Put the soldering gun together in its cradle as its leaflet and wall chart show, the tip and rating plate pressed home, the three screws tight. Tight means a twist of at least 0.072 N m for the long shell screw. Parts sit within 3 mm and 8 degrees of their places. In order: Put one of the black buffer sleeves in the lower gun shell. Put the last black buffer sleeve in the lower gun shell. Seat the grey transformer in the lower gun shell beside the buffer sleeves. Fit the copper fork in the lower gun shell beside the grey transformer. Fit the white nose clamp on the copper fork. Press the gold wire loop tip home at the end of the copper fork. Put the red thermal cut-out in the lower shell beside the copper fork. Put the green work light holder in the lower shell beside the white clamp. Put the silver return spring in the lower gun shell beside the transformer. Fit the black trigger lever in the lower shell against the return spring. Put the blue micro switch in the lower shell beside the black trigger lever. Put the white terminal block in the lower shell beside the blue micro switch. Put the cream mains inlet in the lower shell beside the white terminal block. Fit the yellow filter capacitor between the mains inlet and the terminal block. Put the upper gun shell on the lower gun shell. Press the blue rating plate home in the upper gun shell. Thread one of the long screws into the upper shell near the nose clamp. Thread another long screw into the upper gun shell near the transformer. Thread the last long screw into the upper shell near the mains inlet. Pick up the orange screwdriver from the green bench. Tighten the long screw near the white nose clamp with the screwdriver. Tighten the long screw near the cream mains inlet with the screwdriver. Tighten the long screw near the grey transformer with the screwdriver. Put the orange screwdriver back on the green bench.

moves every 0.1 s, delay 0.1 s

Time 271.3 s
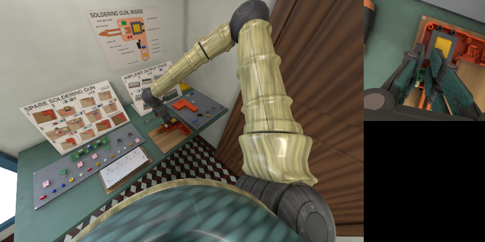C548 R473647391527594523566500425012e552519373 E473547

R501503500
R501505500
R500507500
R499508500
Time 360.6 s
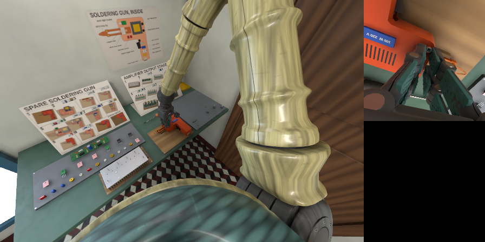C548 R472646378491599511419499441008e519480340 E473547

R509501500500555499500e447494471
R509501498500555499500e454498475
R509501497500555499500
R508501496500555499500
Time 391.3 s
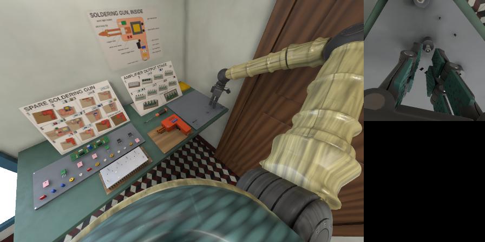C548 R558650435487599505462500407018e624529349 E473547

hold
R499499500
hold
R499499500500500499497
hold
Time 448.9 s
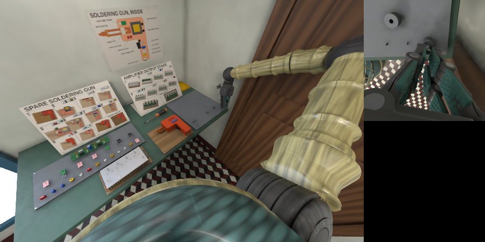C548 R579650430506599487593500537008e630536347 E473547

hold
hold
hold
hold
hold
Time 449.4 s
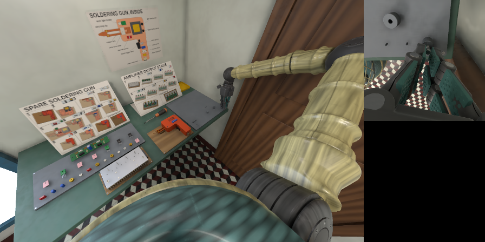C548 R579650430505599487593501537008e630536346 E473547

R499490499
R500481499
R500473499
R497468498e504491492
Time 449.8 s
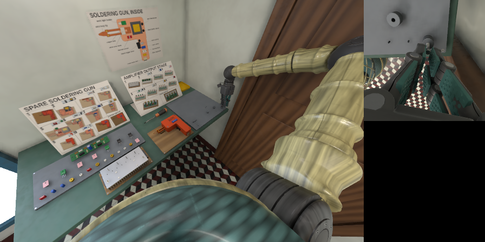C548 R579645430505599487593501537008e631534344 E473547

R486466489500496499500e503487490
R474469477499491499500e502485490
R465479468499488499500e500487493
R460491464500486500500e497489497
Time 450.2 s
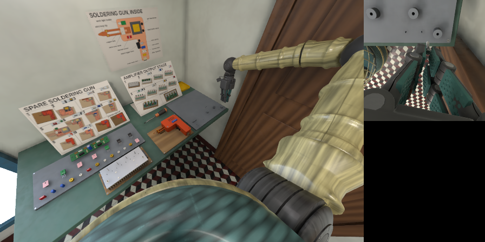C548 R571632423506599487589500545008e632528340 E473547

R457498462500486500500e494490500
R457500462499486500500e491490503
R459501463499486500500e489490505
R459501464499486500500e487489506
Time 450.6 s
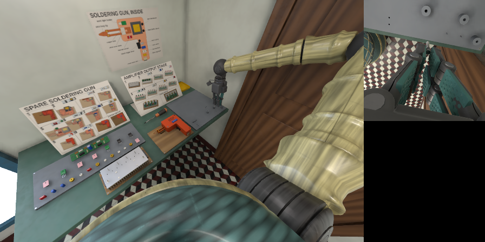C548 R554631407510599489577499563008e629523341 E473547

R458500463499485501500e484488508
R457500462499485501500e481487509
R457499463500486501500e477486511
R458500463500486500500e475487512
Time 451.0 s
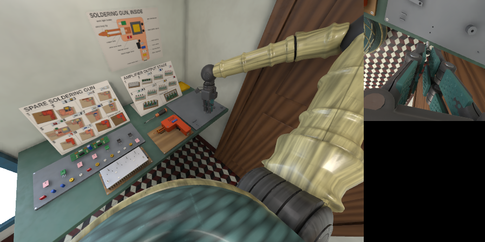C548 R536631391512599491562499579008e620516345 E473547

R458502463499486500500
R459504465499487501500
R466509471499489501500
R475514478499491501500
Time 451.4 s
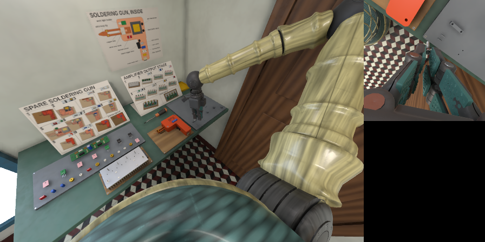C548 R518632376514599494544499590008e606510351 E473547

R486516488e486505512
R496515496
R500509500
hold
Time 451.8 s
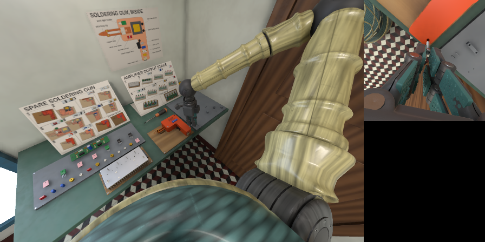C548 R513638371514599494539500592008e601512355 E473547

hold
hold
hold
hold
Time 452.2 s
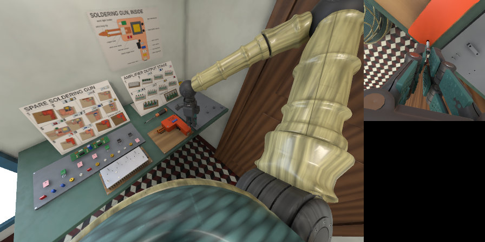C548 R513638371514599494539500592008e601512355 E473547

hold
R499500499501499499500
R499501499
R499502499
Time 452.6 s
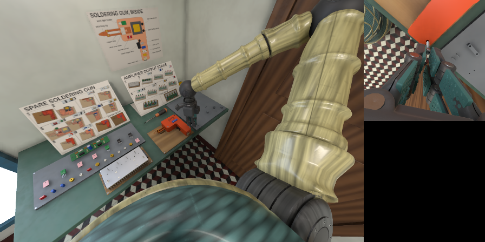C548 R513639371514599495538499592008e600511355 E473547

R499503500
R500504500
R500504500
R500503499
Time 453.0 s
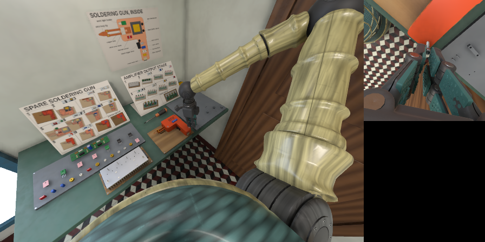C548 R513640371515599495538499592008e599512356 E473547

hold
hold
R499499500
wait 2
R500506500
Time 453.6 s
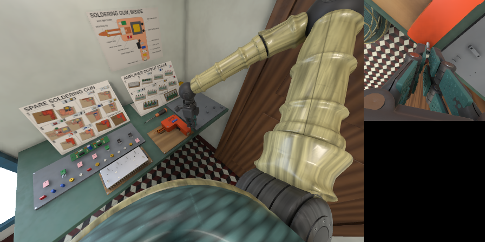C548 R513641371515599495538499592008e599512356 E473547

R500512500
R500513500
R499510499
R499506499
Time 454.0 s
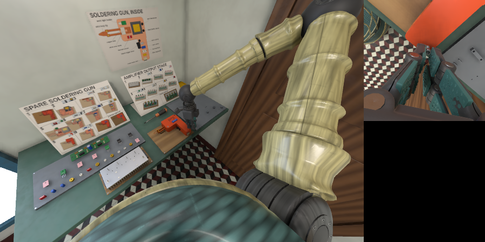C548 R513645371515599495538499592008e597513358 E473547

hold
R500500499500500500504
hold
hold
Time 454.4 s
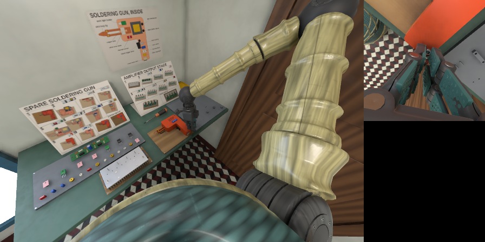C548 R513646371514599495538499592008e597513358 E473547

hold
hold
R499500500500500500514
R499500500500500500509
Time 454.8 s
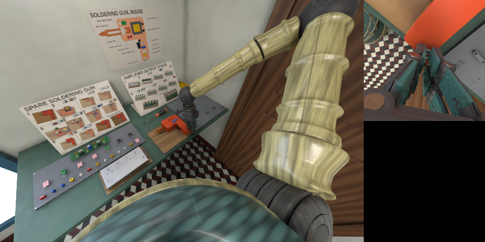C548 R513646371514599495538499592011e597513358 E473547

R500501499
hold
hold
R500500499
R501500499500500500500
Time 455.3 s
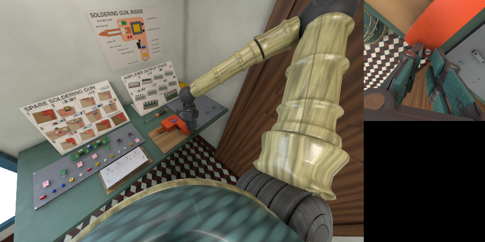C548 R513646371514599495538499592017e597513358 E473547

R501500499499500501500e507505500
Re506505500
R500501500
hold
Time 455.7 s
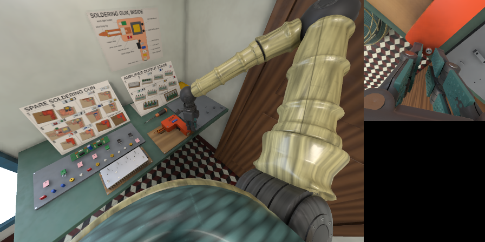C548 R513646371513599494538500592017e599515358 E473547

hold
R500500500500500500483
hold
hold
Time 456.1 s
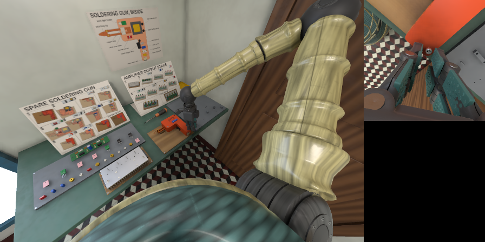C548 R513646371513599494538500592009e599515358 E473547

hold
hold
hold
R498500497500515500500
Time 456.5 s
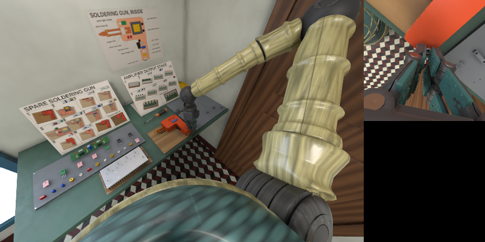C548 R513646371513599494539500592008e599515358 E473547

R497501495500532500500e499498499
R495501494500545500500e499497499
R493501494500553500500e499495498
R492501495500556500500e498492496
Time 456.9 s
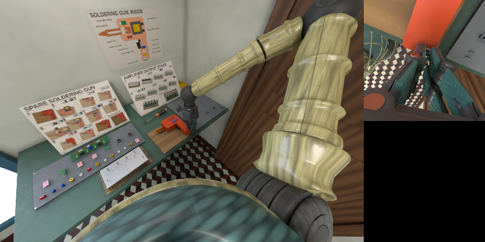C548 R512646369509599489580500560008e598513357 E473547

R492501496500556500500e496489495
R491501498500556500500e493486495
R491501499500555500500e490483494
R492501501500554500500e485480493
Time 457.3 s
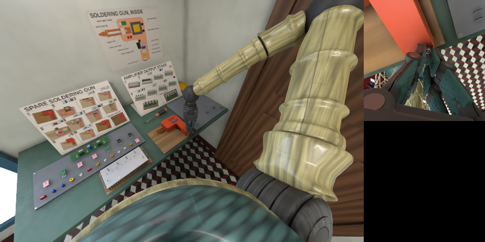C548 R509646369497599486598500479008e595507355 E473547

R492501502500553500500e479476492
R493501503500554500500
R494501504500555500500
R496501505499555500500
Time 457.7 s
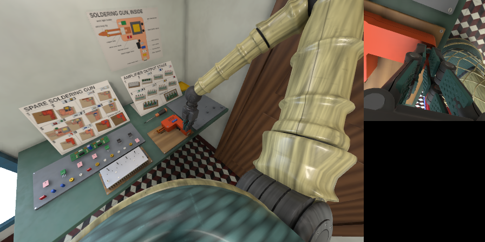C548 R506646371488599493551501414008e582494350 E473547

R497501505499554500500
R499501505500550500500
R500501504500544499500
R500501502500534499500
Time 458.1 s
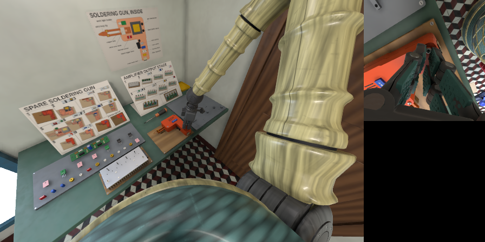C548 R505646374485599504477500403008e556480344 E473547

R500501500500517500500
R499501498500505500500
hold
hold
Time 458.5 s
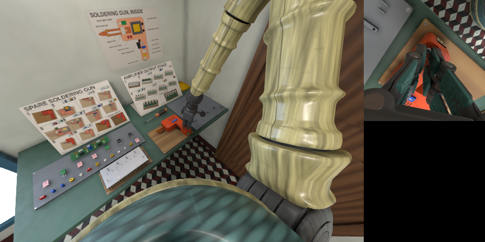C548 R505646375487599507455501411008e548478342 E473547

R499501497499500500514
R499501497499500500508
hold
hold
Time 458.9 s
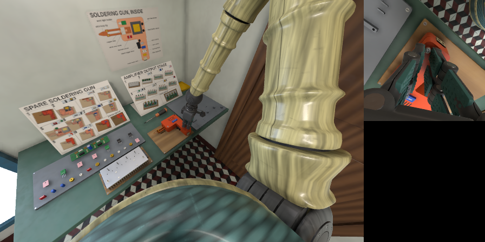C548 R506646374488599506455500411016e549478342 E473547

R499500499500494501500
R498500497500482501500
R499500495500468500500
R499501494500457500500
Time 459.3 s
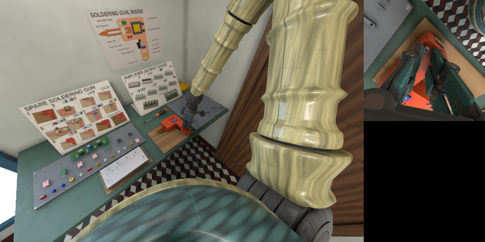C548 R505646373487599504472500404016e559481344 E473547

R500500493500450501500
R501500493500448501500e569541517
R503501494500448500500
R504501494499448500500
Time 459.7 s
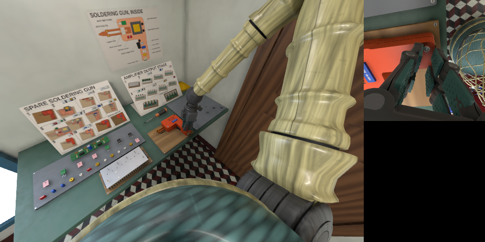C548 R505646370487599494545500411016e586497351 E473547

R504501494499448500500
R505501496499448500500e524529510
R506501497499448500500e518525509
R507501499499448500500e512519507
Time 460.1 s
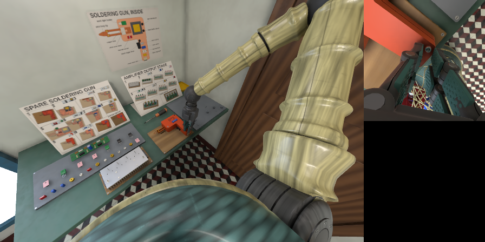C548 R508646368496599487596500470016e597509355 E473547

R506501499499448500500e505515507
R506501500499448500500e504512506
R506501502500448500500e502509505
R506501504500448500500e500507504
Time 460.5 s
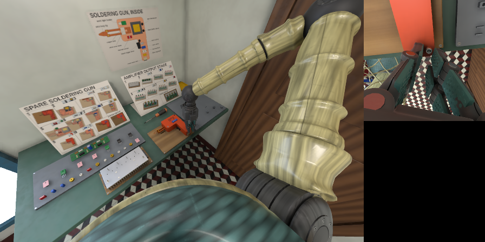C548 R511646369507599488588500547016e600514357 E473547

R505501504499451500500e499505503
R503501504499459499500e499504503
R502500503500470499484
R501501501500485500500
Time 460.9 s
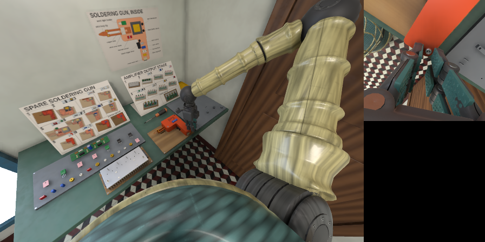C548 R513646371513599494539500592016e600516358 E473547

hold
R499500499
hold
hold
R498500497500514500500
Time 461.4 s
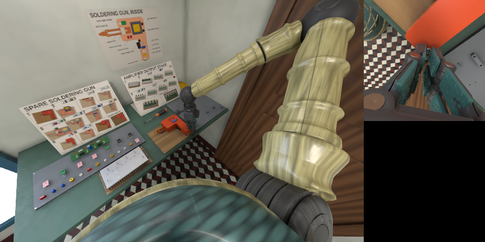C548 R514646371513599495531500595008e600516358 E473547

R497500495500529500500
R496500494500541500500e498497499
R494500493500549500500e499497498
R493500494500553500500e499494497
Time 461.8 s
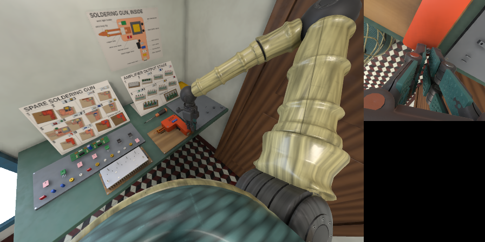C548 R513646370510599490571500570008e599514358 E473547

R492500495500553500500e498492496
R492500496500553500500e496489495
R492500498500552500500e494487495
R492500499500552500500e491484494
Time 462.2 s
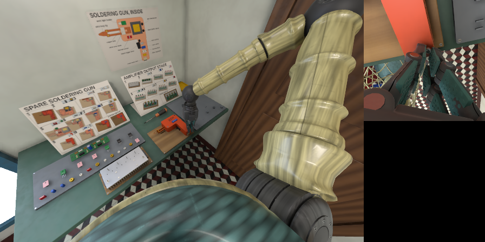C548 R509646368500599486600500498008e598510355 E473547

R492500500500553500500e486481493
R492500502499553500500e480477493
R493500503499553500500e472472492
R494500504500553500500e463468490
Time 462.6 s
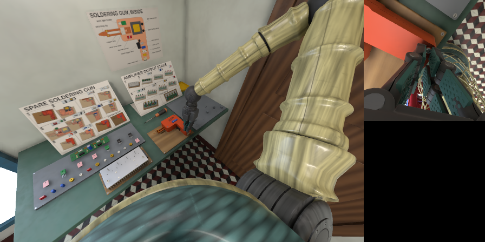C548 R506646370490599490569500428008e589500352 E473547

R496501504500553499500
R497501505499552499500
R498501505500550500500
R500501504500544500500
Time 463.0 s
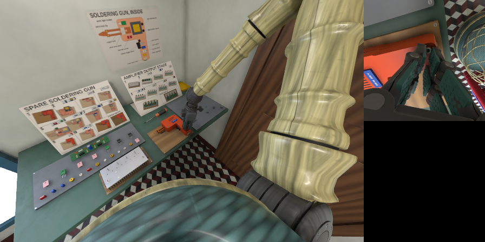C548 R505646373486599500498500400008e566484346 E473547

R500501502500536500500
R500501500500522499500
R499501498500509500500
hold
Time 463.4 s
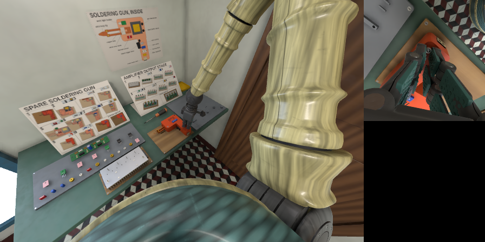C548 R506646375488599507456501410008e550478342 E473547

R499500497
R499500497499501500514
R499500497499501500508
hold
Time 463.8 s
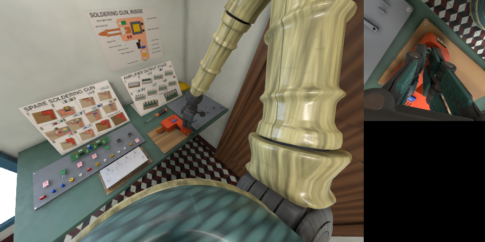C548 R506646374488599507455501410015e550478342 E473547

hold
R500501500500498500500
R499501498500487500500
R498501496500474500500
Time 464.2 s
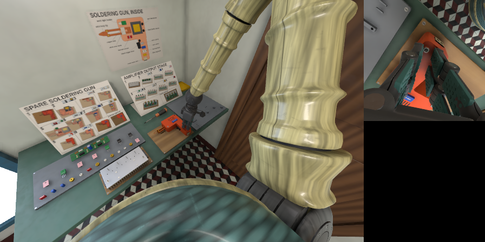C548 R506646374488599506459500409016e554479343 E473547

R500501495500462501500
R500500494499454501500e572534517
R501500493499450501500e570541517
R502501494500449501500e559541515
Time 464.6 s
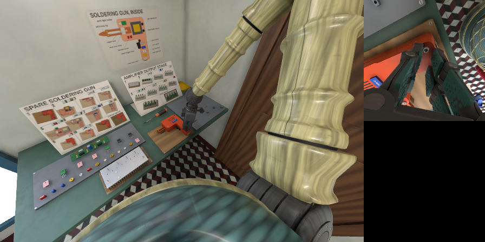C548 R505646371487599497518500402016e580492350 E473547

R503501494500448501500e546538512
R504500494499448500500e534534510
R505501495499448500500e525530510
R505501497500449500500e517525509
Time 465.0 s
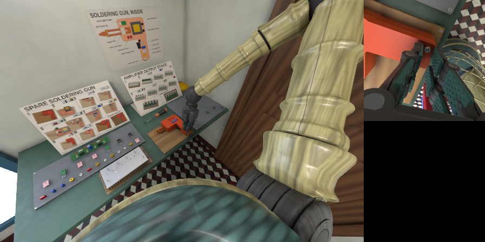C548 R507646369492599488583500444016e596507354 E473547

R506501498500448500500
R507500498499448500500
R506500500499448500500e504513506
R506501502499448500500e502511506
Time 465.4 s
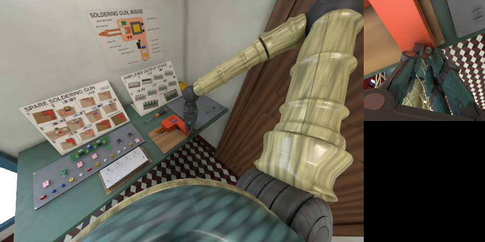C548 R510646368503599486598500519016e600514357 E473547

R506501504499448500500e500508505
R505500504500448500500e500505503
R504500504500454499500e499504503
R503500504500464499484e499503502
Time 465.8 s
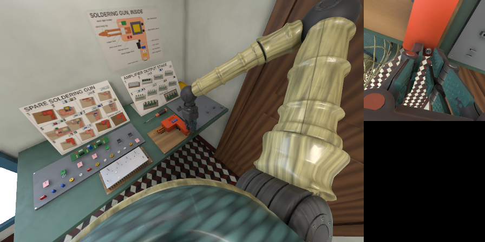C548 R513646370511599492556500583016e600517358 E473547

R501501503500478500500
hold
R499500499
hold
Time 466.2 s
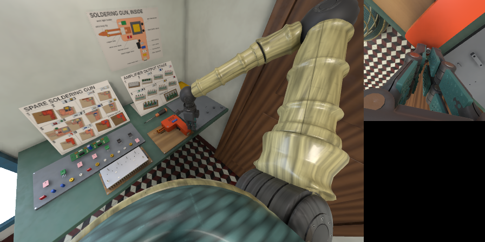C548 R513646371514599496532500595008e600517358 E473547

hold
R498500497500514500500
R497500495500530500500
R496500493500542500500e500498499
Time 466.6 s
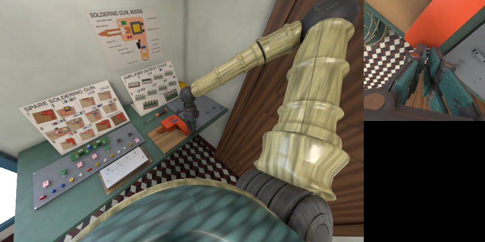C548 R513646370512599493551500586008e600516358 E473547

R494500493500549500500e502498498
R493500494500553500500e500495497
R492500495500554500500e499493496
R492500496500554500500
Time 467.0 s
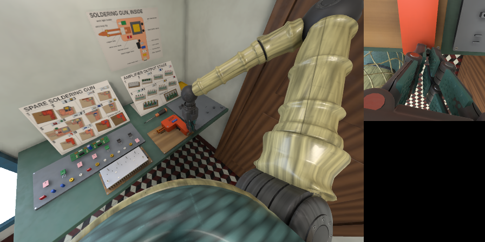C548 R511646369504599486597499525008e600514357 E473547

R491500497500554500500
R491500499500554500500e492484494
R492500500500554500500
R493500501500553501500
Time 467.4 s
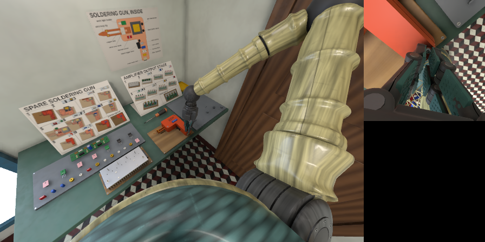C548 R507646369493599488585500447008e596506354 E473547

R493500502500552500500
R494500503499552500500e466469492
R495500504499553500500e456466490
R497500504500552500500e444463487
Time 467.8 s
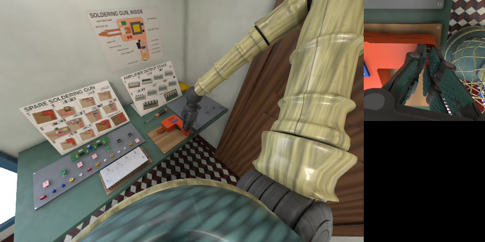C548 R505647372486599497523500403008e581493350 E473547

R498501504500551499500e434464485
R499501503499546499500e433470485
R500501502499539500500
R500500500500526500500
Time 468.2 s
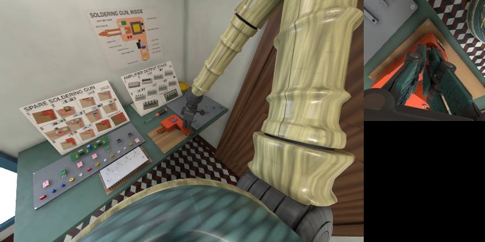C548 R506646374487599506458500409008e555480344 E473547

hold
hold
R499500497499501501514
R499500497499501501508
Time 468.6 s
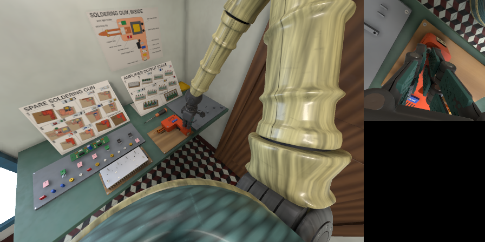C548 R506646375488599507450500413010e550478342 E473547

hold
hold
hold
R499501499500491501500
